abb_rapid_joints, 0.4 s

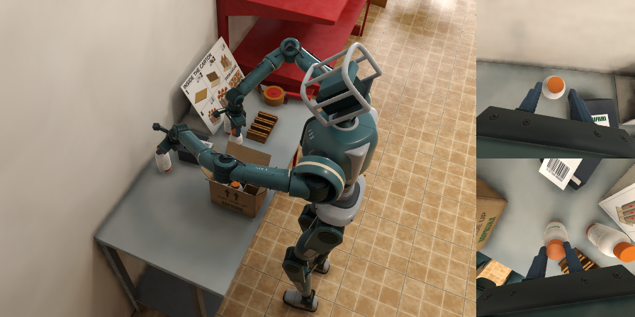R joints 105 24 -120 91 105 -66 10, 486 -109 1003, 0 0 -100, 77 -64 0, 32. L joints 89 12 -106 46 -96 47 32, 731 114 1022, 56 -10 -82, -17 -99 0, 51. Torso joints 486. Base. Camera -48 1089 2432, 25 -58 -78, -92 -39 -1
T_ROB_R: MoveAbsJ [105.1,24.1,-120.4,91.3,104.5,-66.2,9.9], vmax, fine, tool0;
T_ROB_R: g_MoveTo 32.0;
T_ROB_L: MoveAbsJ [89.5,12.3,-106.4,46.2,-96.5,46.8,31.6], vmax, fine, tool0;
T_ROB_L: g_MoveTo 50.8;
Set_torso [486.3];
Set_base [0.0,0.0,0.0];

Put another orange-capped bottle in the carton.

T_ROB_R: MoveAbsJ [105.1,24.1,-120.4,91.3,104.5,-66.2,10.0], vmax, fine, tool0;
T_ROB_R: g_MoveTo 11.4;
T_ROB_L: MoveAbsJ [86.3,8.2,-105.2,37.5,-94.9,45.0,26.5], vmax, fine, tool0;
Set_base [-0.1,0.2,0.0];
